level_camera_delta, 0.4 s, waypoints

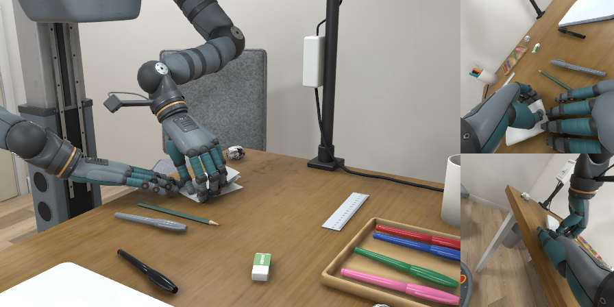R -197 379 838, 27 96 7, 93 -28 25, 31, tips 55 104 74, 27 144 97, 5 155 100, -18 145 97, -40 123 85. L -74 332 832, 7 100 2, -65 3 76, 24, tips 17 -45 122, 22 -84 125, 5 -84 126, -12 -85 122, -28 -87 110. Camera 1085, 0 30 95, 100 2 0

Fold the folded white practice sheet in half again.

R499507500500500502497t501500500i500499500m499493507r500500500 L500503502501500501499t501499500i500501500m500500500r500501500
